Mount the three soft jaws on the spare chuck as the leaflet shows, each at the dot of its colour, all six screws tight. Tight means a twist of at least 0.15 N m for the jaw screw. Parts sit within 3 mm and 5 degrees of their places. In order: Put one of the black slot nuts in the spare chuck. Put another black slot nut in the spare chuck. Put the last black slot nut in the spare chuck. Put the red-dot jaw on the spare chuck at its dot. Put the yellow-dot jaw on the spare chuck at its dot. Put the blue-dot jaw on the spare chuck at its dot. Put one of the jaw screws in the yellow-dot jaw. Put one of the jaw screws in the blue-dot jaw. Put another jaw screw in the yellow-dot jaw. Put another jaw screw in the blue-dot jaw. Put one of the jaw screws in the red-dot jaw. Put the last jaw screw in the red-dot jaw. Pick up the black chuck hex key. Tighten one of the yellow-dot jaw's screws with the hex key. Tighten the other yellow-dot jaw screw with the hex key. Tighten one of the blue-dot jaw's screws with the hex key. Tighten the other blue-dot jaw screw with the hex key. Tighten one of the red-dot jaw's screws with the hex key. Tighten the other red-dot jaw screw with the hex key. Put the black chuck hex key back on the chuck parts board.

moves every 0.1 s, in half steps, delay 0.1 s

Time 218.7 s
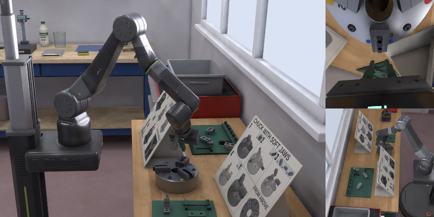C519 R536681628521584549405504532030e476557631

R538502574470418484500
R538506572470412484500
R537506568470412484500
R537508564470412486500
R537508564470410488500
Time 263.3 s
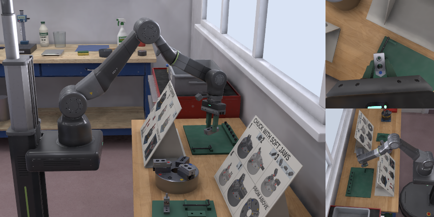C519 R561675663495599488459508591030e487563671

R465472418510598487500
R462472422511598489500
R460472425513598492500
R456472429513598494500
R453474430514598496500
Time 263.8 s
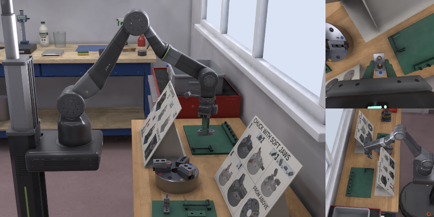C519 R551668642501600501549498587030e477553656

R449474430516598500500
R446476428518598502500
R442480425519598504500
R439490421519596508500
R439516421519592510500
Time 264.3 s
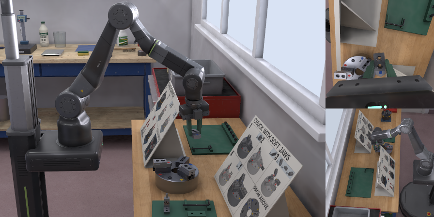C519 R537662622507599514599491512030e466547644

R442544427519586510500
R459560451515560508500
R479560477507532505500
R493538495
R496512501500502500500
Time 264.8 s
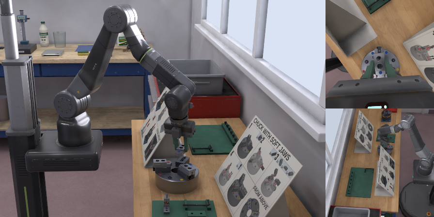C519 R527674609511597522591500458030e468550635

hold
R498496502
hold
hold
R498498502
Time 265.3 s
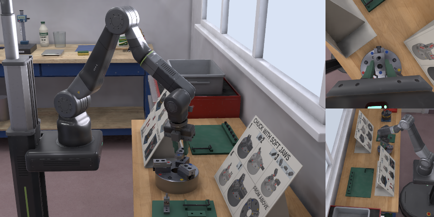C519 R527676609511597522590500457030e469551634

R499498504
hold
hold
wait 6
R502500512
R505502520
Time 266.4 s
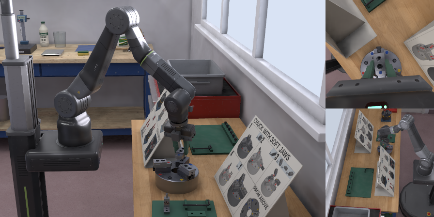C519 R527676609511597522590500457030e469551634

R505508524
R507512521
R504514516
R501514508
R499512504
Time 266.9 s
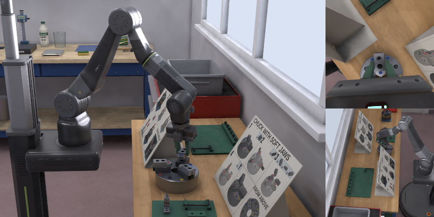C519 R529679614511597522590500457030e472552636

R498510502
R498506502
hold
R498500500
hold
R500500500
hold
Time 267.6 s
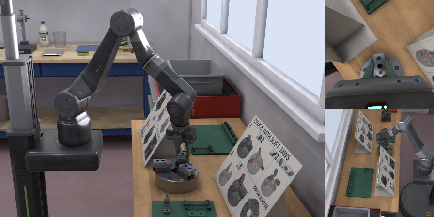C519 R529681614511597522590500457030e473553636

R498500500
R496500501
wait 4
R498500500
R496500501
hold
R496500501
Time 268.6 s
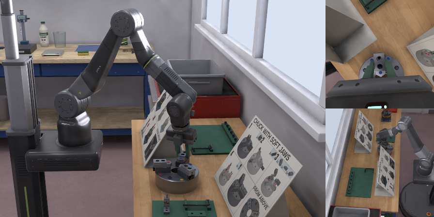C519 R529682614511597522590500457030e473553635

hold
hold
R496500501500500500512
hold
hold
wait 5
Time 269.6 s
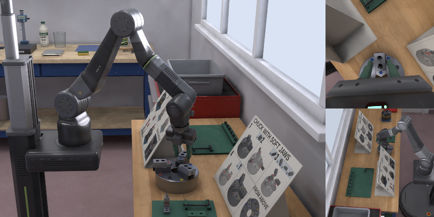C519 R529682613511597522590500457042e473553635

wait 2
R498478500
R502458502
R524458513504502498500
R554472529507502495500
R585488545513502492500
R604496557519504489500
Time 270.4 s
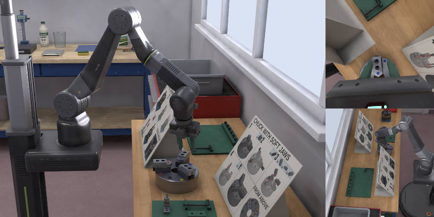C519 R535675616513596524590499456042e472552637

R613502566524504487500
R612504572528504482500
R606504583530506482500
R597504592532506482500
R586504606532504482500
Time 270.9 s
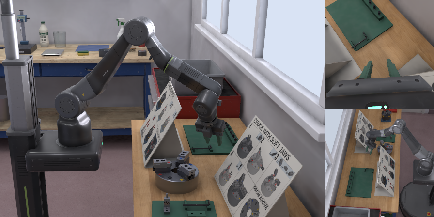C519 R564675634525586544588498452042e485562639

R575504613532504482500
R562504621530506482500
R552508622528506484500
R545520617526504486500
R538534606523502489500
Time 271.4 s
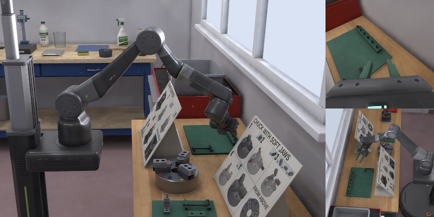C519 R586678667540565565586499448042e498575647

R526544573515502492500
R513546541509502495500
R504530516
hold
R498498500500500498500
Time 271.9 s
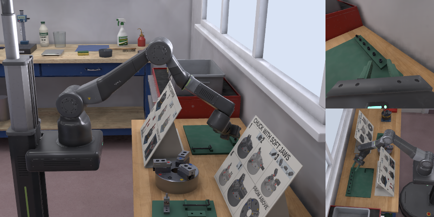C519 R591688681544556571585500447042e504583650

hold
hold
R498498500500500500480
hold
hold
hold
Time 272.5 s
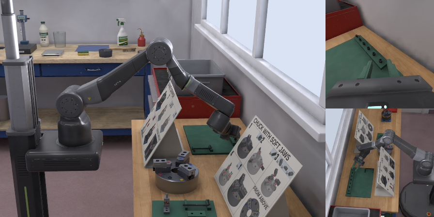C519 R591687681544556571585500447041e504583650

hold
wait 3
R510506517
R521514534
R518518532
R511516519
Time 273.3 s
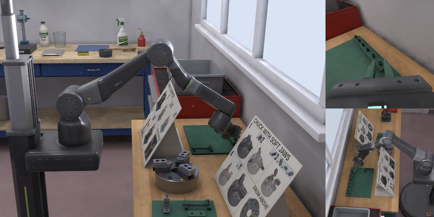C519 R594690686544556571585500447022e506586653

R503512508
R499508504
R498502500
R498500500
hold
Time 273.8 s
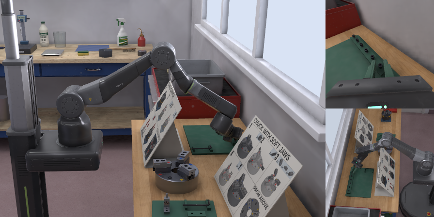C519 R595692687544556571585500447022e507588654

hold
R498498500500500500478
hold
hold
hold
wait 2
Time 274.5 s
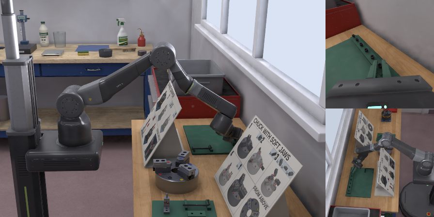C519 R595692687544556571585500447012e507588654

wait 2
R498488500
R498478500
R498466500
R494460497
R478456473
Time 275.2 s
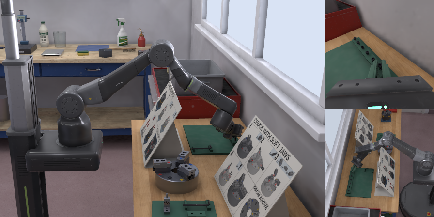C519 R595686687544556571585500447012e505584654

R459460445
R441466421
R429472406500500500500
R424476399498504502500
R424478399497510504500
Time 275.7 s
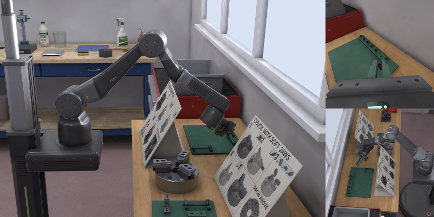C519 R579678666545556569584500446012e495572642

R426482399493520507500
R428484394491532509500
R430482392491540509500
R430482392491544509500
R430484392493548507500
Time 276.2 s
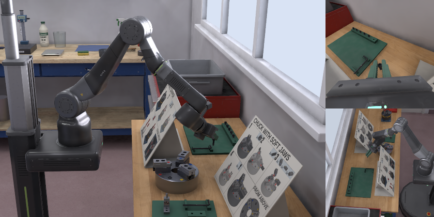C519 R560673637559564550564501423012e478557633

R430482392494552503500
R429480390496552499500
R429480390498552496500
R427482390501548492500
R428482392503544490500
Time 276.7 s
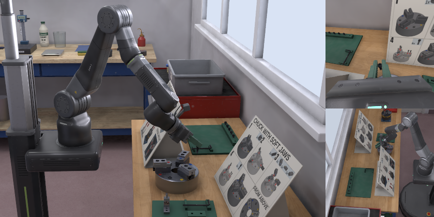C519 R543668611575564519526499403012e463549628

R430484394502540488500
R433488404502532488500
R444498423501520490500
R461506447499510496500
R481506474500506498500
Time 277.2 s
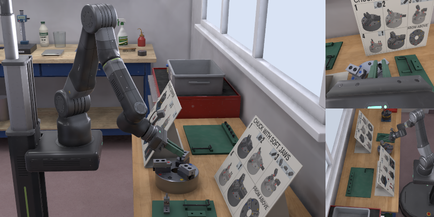C519 R525666586583556498498500400012e450547617

R493500495
hold
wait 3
R500500502
hold
hold
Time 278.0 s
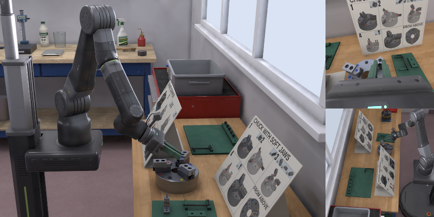C519 R524667584583555497496500400012e449548614

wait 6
R518498502
R536500501
R544506500
R540506499500500500500
R529508502
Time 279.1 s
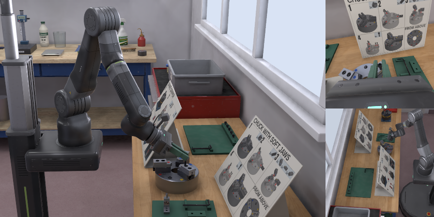C519 R532668583583555497496500400012e453549614

R514510502
R504512501
R498514502
R498514502
R498512502
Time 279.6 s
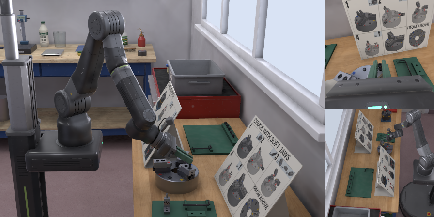C519 R535672583583555497496500400012e457552612

hold
hold
hold
hold
R498506500
R498514500
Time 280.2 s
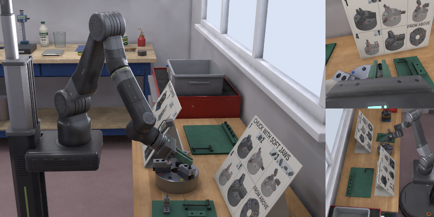C519 R535673583583555497496500400012e458553611

R500514502
R500510502
R498504502
hold
hold
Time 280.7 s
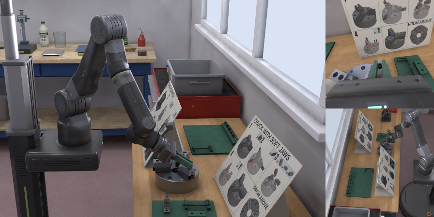C519 R535676583583555497496500400012e459556609

hold
R498500502500500500510
hold
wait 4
R494484501
R495470505
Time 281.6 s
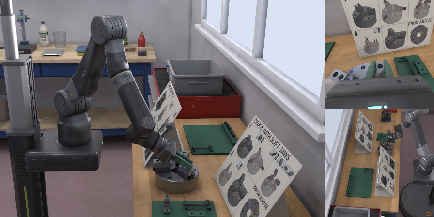C519 R535676583583555497496500400022e459556609

R516470526498496502500
R543480551499490504500
R570494574499482506500
R582504586497478510500
R587512594497472510500
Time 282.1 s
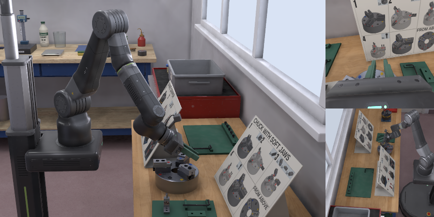C519 R545671595581559504506499400022e465553620

R585512596497468508500
R579514599497466508500
R576514605499464508500
R569514610501462506500
R563514613500462502500
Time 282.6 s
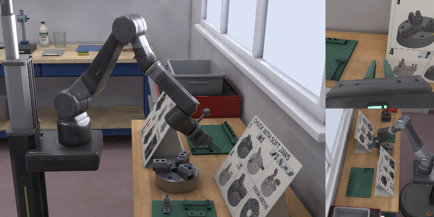C519 R566675618572565525533499406022e477558629

R553512616502462500500
R546512621504460498500
R538512624505462495500
R534514625507464495500
R529512627507466493500
